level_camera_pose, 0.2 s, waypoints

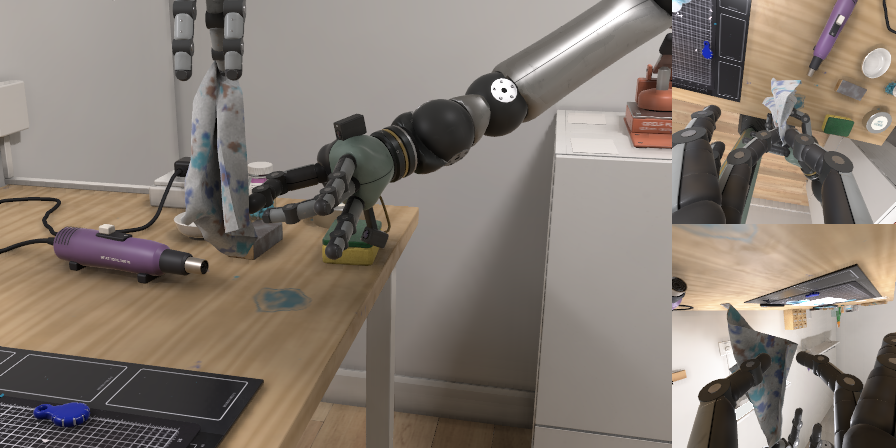R -72 241 806, -82 22 -53, 54 -1 -84, 28, tips 0 -24 145, 23 103 129, 0 22 146, -23 102 130. L -108 87 819, 0 100 0, 9 0 100, 0, tips 0 9 145, 23 -77 145, 0 -6 148, -23 -78 145. Camera 366, 0 31 95, 100 1 0
R482560451418522447554499416028t500500500i500500500m500500500r500500500 L473522455500600500509500600000t500500500i500500500m500500500r500500500

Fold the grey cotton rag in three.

R481560451418522447554499416028i500499500r500501500 Lt500476487i500500499m500536475
